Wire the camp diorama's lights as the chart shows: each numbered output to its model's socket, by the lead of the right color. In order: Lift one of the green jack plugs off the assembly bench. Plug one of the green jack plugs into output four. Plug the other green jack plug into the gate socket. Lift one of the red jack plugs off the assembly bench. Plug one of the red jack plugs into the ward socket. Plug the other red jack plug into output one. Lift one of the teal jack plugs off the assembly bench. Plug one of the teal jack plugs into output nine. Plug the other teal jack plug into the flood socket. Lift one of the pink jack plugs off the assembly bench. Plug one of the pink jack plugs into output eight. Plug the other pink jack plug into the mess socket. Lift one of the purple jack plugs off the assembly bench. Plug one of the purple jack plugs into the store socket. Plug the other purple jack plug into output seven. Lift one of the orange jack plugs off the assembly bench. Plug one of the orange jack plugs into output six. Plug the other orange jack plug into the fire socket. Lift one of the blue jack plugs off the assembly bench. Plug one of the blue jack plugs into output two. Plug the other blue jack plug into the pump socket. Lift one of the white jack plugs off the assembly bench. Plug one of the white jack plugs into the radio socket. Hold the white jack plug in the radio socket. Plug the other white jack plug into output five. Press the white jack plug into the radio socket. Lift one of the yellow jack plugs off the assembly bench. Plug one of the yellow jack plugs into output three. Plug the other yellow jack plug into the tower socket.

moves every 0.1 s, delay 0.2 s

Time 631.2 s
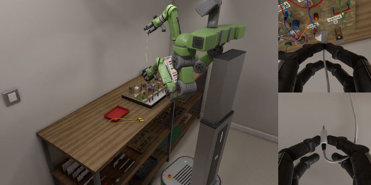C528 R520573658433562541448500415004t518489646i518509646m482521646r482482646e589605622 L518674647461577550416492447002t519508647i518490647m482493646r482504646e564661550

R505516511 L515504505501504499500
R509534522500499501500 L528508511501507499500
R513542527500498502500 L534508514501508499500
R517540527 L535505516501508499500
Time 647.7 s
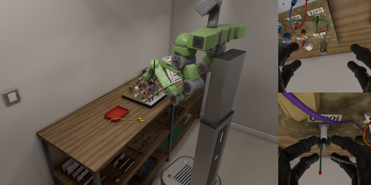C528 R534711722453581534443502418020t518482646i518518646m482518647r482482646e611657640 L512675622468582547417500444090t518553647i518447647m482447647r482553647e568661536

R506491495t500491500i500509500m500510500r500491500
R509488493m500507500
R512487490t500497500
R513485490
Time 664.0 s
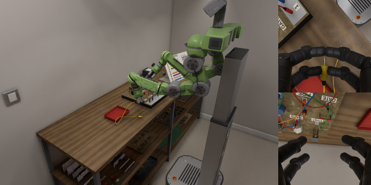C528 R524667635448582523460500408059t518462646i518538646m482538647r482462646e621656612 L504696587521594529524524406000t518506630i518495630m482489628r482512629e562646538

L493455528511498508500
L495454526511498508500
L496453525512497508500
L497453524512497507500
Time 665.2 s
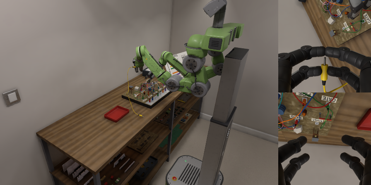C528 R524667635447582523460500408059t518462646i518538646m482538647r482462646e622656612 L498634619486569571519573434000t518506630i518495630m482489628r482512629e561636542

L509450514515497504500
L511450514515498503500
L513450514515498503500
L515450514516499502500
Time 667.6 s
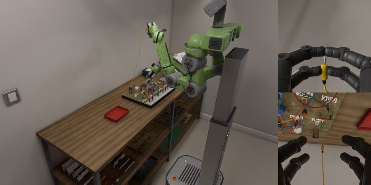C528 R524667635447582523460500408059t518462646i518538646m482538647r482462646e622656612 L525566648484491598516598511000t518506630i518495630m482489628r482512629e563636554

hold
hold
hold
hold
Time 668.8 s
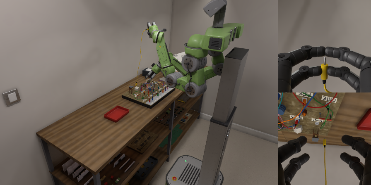C528 R524667635447582523460500408059t518462646i518538646m482538647r482462646e622656612 L525566648484491598516598511000t518506630i518495630m482489628r482512629e563636554

hold
hold
hold
hold
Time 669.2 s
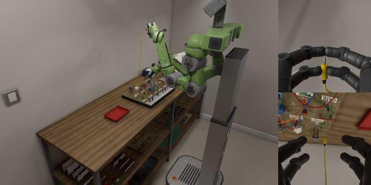C528 R524667635447582523460500408059t518462646i518538646m482538647r482462646e622656612 L525566648484491598516598511000t518506630i518495630m482489628r482512629e563636554

hold
hold
hold
hold
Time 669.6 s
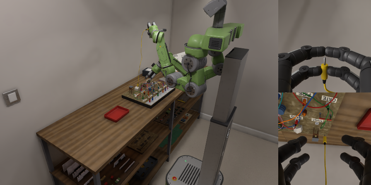C528 R524667635447582523460500408059t518462646i518538646m482538647r482462646e622656612 L525566648484491598516598511000t518506630i518495630m482489628r482512629e563636554

hold
hold
hold
hold
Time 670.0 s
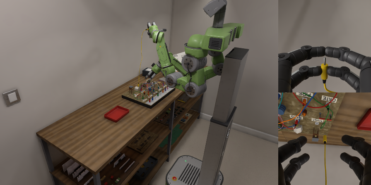C528 R524667635447582523460500408059t518462646i518538646m482538647r482462646e622656612 L525566648484491598516598511000t518506630i518495630m482489628r482512629e563636554

hold
hold
hold
hold
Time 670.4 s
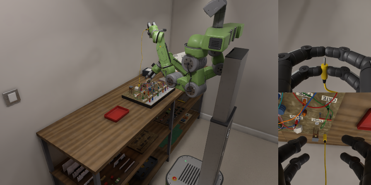C528 R524667635447582523460500408059t518462646i518538646m482538647r482462646e622656612 L525566648484491598516598511000t518506630i518495630m482489628r482512629e563636554

hold
hold
hold
hold
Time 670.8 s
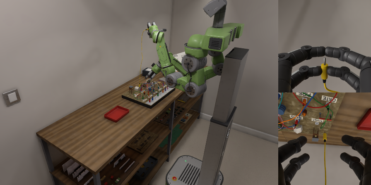C528 R524667635447582523460500408059t518462646i518538646m482538647r482462646e622656612 L525566648484491598516598511000t518506630i518495630m482489628r482512629e563636554

hold
hold
hold
hold
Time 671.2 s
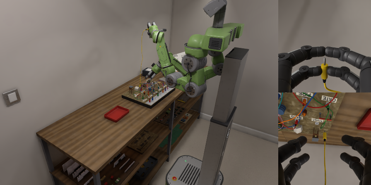C528 R524667635447582523460500408059t518462646i518538646m482538647r482462646e622656612 L525566648484491598516598511000t518506630i518495630m482489628r482512629e563636554

hold
hold
hold
hold
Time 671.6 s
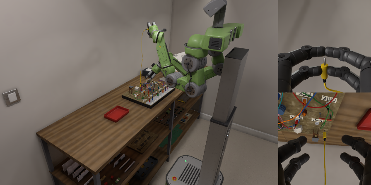C528 R524667635447582523460500408059t518462646i518538646m482538647r482462646e622656612 L525566648484491598516598511000t518506630i518495630m482489628r482512629e563636554

hold
hold
hold
hold
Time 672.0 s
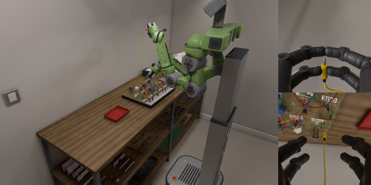C528 R524667635447582523460500408059t518462646i518538646m482538647r482462646e622656612 L525566648484491598516598511000t518506630i518495630m482489628r482512629e563636554

hold
hold
hold
hold
hold
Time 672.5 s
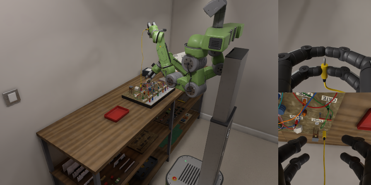C528 R524667635447582523460500408059t518462646i518538646m482538647r482462646e622656612 L525566648484491598516598511000t518506630i518495630m482489628r482512629e563636554

hold
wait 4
R492506503500500501500t500502500i500498500m500498500r500501500
R483513507t500507500i500493500m500493500r500507500
R480516509500500502500t500512500i500488500m500488500r500512500
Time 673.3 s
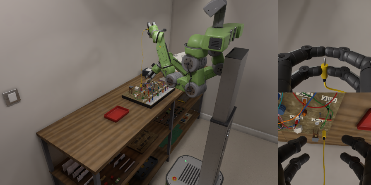C528 R524667635447582523460500408059t518462646i518538646m482538647r482462646e622656612 L525566648484491598516598511000t518506630i518495630m482489628r482512629e563636554

R481516510t500512500i500488500m500488500r500512500
R482516510500500502500t500504500i500496500m500496500r500504500 L501499499
R482516509501500503500t500504499i500493499m500493499r500506499
R482516508t500502500i500498500m500498500r500502500
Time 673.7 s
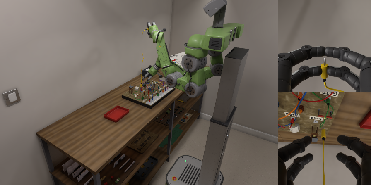C528 R516674639446581523460499408039t518473647i518528647m482528647r482472646e617657613 L525566648483492598516598511000t518506630i518495630m482489628r482512629e563636554

R483515508500500502500t500501500r500501500
R490509505t500504499i500494499m500494499r500506499
Rt500499500i500500501m500499500r500499500
Rt500503499i500495499m500495499r500505499
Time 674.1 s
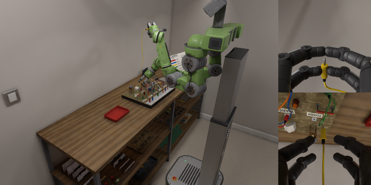C528 R507681643444580523460499408032t518476646i518524646m482524646r482475646e613658614 L525566647483491598516598511000t518506630i518495630m482489628r482512629e563636554

Rt500500501i500501501m500501501r500500501
Rt500501500i500496499m500497500r500503500
Rt500505499i500492498m500492498r500507498
Rt500501500i500501500m500501500r500499500
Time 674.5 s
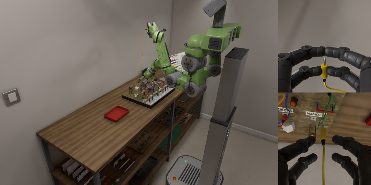C528 R506682643444579523460498408027t518478646i518521646m482520646r482479646e613658615 L525566647484491598516598511000t518506630i518495630m482489628r482512629e563636554

Rr500498501
hold
hold
hold
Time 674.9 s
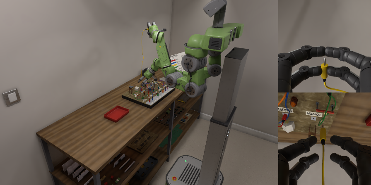C528 R506682643444579523460498408023t518479646i518519646m482519646r482480646e613658615 L525566647484491598516598511000t518506630i518495630m482489628r482512629e563636554

hold
hold
hold
R497500502
R494499504
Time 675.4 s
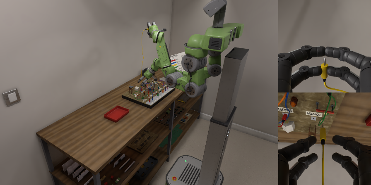C528 R506682643444579523460498408026t518479646i518522646m482521646r482478647e613658615 L525566647484491598516598511000t518506630i518495630m482489628r482512629e563636554

R496499503
hold
hold
hold
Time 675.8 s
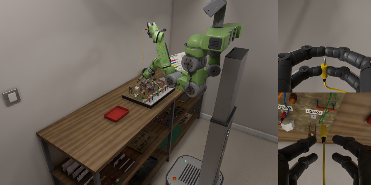C528 R504682645444579523460498408027t518479646i518522646m482521646r482478647e611658615 L525566647484492598516598511000t518506630i518495630m482489628r482512629e563636554

hold
hold
hold
hold
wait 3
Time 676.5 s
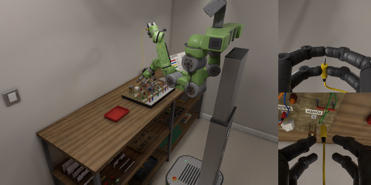C528 R505682644444579523460498408027t518479646i518522646m482521646r482478647e611658615 L525566647484491598516598511000t518506630i518495630m482489628r482512629e563636554

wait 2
Rt500504500i500496500m500496500r500505500
hold
Ri500496500m500496500r500505500
Rt500504500i500496500m500496500r500505500
Rt500504500i500496500m500496500r500505500
